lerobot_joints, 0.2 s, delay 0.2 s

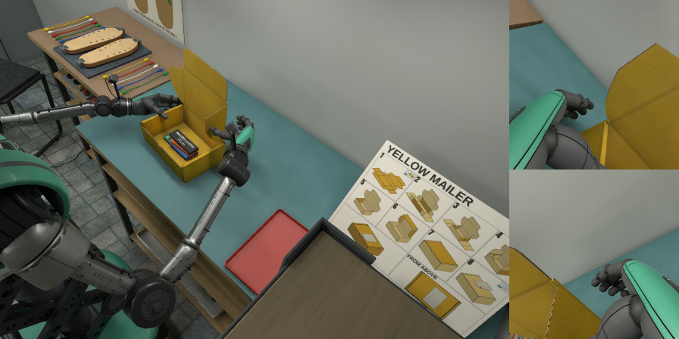R joints 23 35 -11 100 76 -42 46, 590 -153 166, 19 94 -29, 98 -22 -5, 76, tips 14 -1 124, 21 91 126, 4 91 126, -12 91 121, -28 92 108. L joints 15 32 -26 98 49 -13 78, 578 93 69, 38 -92 -10, -90 -40 17, 96, tips 21 13 123, 21 -106 124, 4 -106 126, -13 -106 121, -28 -105 102. Torso joints 272. Base. Camera 73 -651 826, 52 38 -76, 68 -73 10
{"right_j1.pos": 23.0, "right_j2.pos": 34.8, "right_j3.pos": -11.0, "right_j4.pos": 99.8, "right_j5.pos": 75.7, "right_j6.pos": -41.6, "right_j7.pos": 45.9, "right_grip.pos": 80, "right_thumb_x.pos": 14.3, "right_thumb_y.pos": -0.8, "right_thumb_z.pos": 123.8, "right_index_x.pos": 20.7, "right_index_y.pos": 90.6, "right_index_z.pos": 125.6, "right_middle_x.pos": 3.6, "right_middle_y.pos": 90.6, "right_middle_z.pos": 125.5, "right_ring_x.pos": -12.4, "right_ring_y.pos": 91.0, "right_ring_z.pos": 121.3, "right_little_x.pos": -27.8, "right_little_y.pos": 92.5, "right_little_z.pos": 107.9, "left_j1.pos": 15.1, "left_j2.pos": 31.7, "left_j3.pos": -26.3, "left_j4.pos": 97.8, "left_j5.pos": 49.4, "left_j6.pos": -13.1, "left_j7.pos": 77.6, "left_grip.pos": 100, "left_thumb_x.pos": 21.3, "left_thumb_y.pos": 13.4, "left_thumb_z.pos": 122.7, "left_index_x.pos": 21.4, "left_index_y.pos": -105.9, "left_index_z.pos": 124.0, "left_middle_x.pos": 3.7, "left_middle_y.pos": -106.3, "left_middle_z.pos": 125.7, "left_ring_x.pos": -13.0, "left_ring_y.pos": -106.4, "left_ring_z.pos": 121.2, "left_little_x.pos": -28.3, "left_little_y.pos": -104.6, "left_little_z.pos": 102.1, "t1.pos": 272.0, "forward.pos": 0.0, "left.pos": 0.0, "turn_left.pos": 0.0}

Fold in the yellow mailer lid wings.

{"right_j1.pos": 37.3, "right_j2.pos": 30.6, "right_j3.pos": -15.7, "right_j4.pos": 83.0, "right_j5.pos": 92.3, "right_j6.pos": -57.8, "right_j7.pos": 28.6, "right_grip.pos": 77, "right_thumb_x.pos": 16.5, "right_thumb_y.pos": 0.9, "right_thumb_z.pos": 124.2, "right_index_x.pos": 20.6, "right_index_y.pos": 90.7, "right_index_z.pos": 125.6, "right_middle_x.pos": 3.6, "right_middle_y.pos": 90.8, "right_middle_z.pos": 125.5, "right_ring_x.pos": -12.4, "right_ring_y.pos": 91.1, "right_ring_z.pos": 121.3, "right_little_x.pos": -27.7, "right_little_y.pos": 92.5, "right_little_z.pos": 107.6, "left_j1.pos": 15.2, "left_j2.pos": 32.3, "left_j3.pos": -27.9, "left_j4.pos": 96.6, "left_j5.pos": 50.0, "left_j6.pos": -10.4, "left_j7.pos": 76.3, "left_grip.pos": 100, "left_thumb_x.pos": 9.3, "left_thumb_y.pos": 11.3, "left_thumb_z.pos": 121.8, "left_index_x.pos": 21.3, "left_index_y.pos": -105.8, "left_index_z.pos": 124.0, "left_middle_x.pos": 3.8, "left_middle_y.pos": -106.5, "left_middle_z.pos": 125.7, "left_ring_x.pos": -12.9, "left_ring_y.pos": -106.2, "left_ring_z.pos": 121.6, "left_little_x.pos": -28.2, "left_little_y.pos": -104.9, "left_little_z.pos": 102.2, "t1.pos": 271.6, "forward.pos": 0.2, "left.pos": -0.1, "turn_left.pos": 0.0}
